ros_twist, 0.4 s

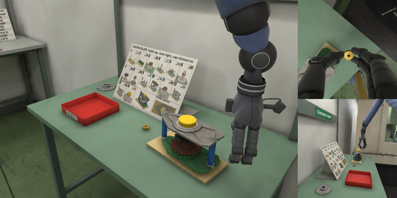R 67 -919 148, 0 1 -100, -100 9 0, 17, tips 0 -19 176, 15 20 177, -15 21 178. Base. Camera -477 -731 562, 90 8 -44, 9 -100 0

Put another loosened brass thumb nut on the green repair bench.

twist: {linear: {x: -0.025, y: -0.014, z: -0.171}, angular: {x: 0.00, y: -0.01, z: -0.37}}
gripper: {position: 0.002}
thumb: {thumb_x: 0.000, thumb_y: -0.004, thumb_z: 0.002}
index: {index_x: 0.000, index_y: 0.000, index_z: 0.000}
middle: {middle_x: 0.000, middle_y: -0.004, middle_z: -0.004}
cmd_vel: {linear: {x: 0.000, y: 0.000}, angular: {z: 0.000}}
